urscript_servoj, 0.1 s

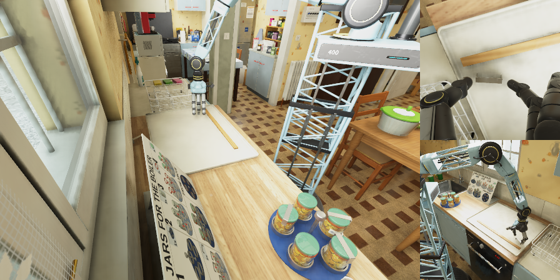R joints 93 70 8 86 -18 25 -103, 97 -710 54, 0 0 -100, 87 49 0, 75, tips 0 -50 176, 30 124 158, 0 48 178, -30 125 157. Torso joints 874. Camera 1113 -154 589, -75 -34 -57, -43 90 2
servoj([1.6226, 1.2291, 0.1464, 1.4980, -0.3229, 0.4424, -1.7953])
rq_move(129)
set_thumb([0.000, -0.050, 0.176])
set_index([0.030, 0.124, 0.158])
set_middle([0.000, 0.048, 0.178])
set_ring([-0.030, 0.125, 0.157])
set_torso([0.874])

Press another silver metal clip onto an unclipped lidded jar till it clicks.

servoj([1.6198, 1.2547, 0.1426, 1.4809, -0.3259, 0.4311, -1.7937])
rq_move(128)
set_thumb([0.000, -0.051, 0.176])
set_index([0.030, 0.125, 0.157])
set_middle([0.000, 0.049, 0.178])
set_ring([-0.030, 0.124, 0.158])
